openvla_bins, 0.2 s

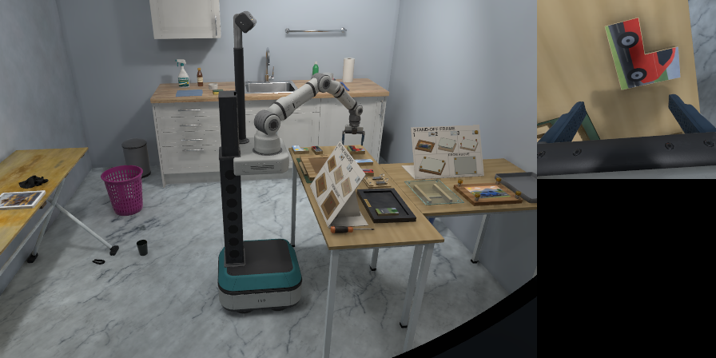R 549 -234 2567, 0 90 44, 99 5 -10, 110. Base. Camera 1802, 0 -90 -44

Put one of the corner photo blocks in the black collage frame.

147 126 148 127 112 120 255 128 128 128
